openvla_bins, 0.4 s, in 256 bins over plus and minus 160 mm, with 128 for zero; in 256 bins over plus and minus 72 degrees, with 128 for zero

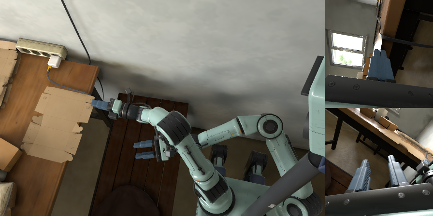R -100 174 1125, -99 12 4, -13 -94 -33, 38. L -293 -19 1192, -97 -22 9, 1 35 94, 0. Camera 1103, -2 -36 -93

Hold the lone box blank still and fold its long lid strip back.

112 120 129 155 127 131 103 163 128 127 127 125 120 0
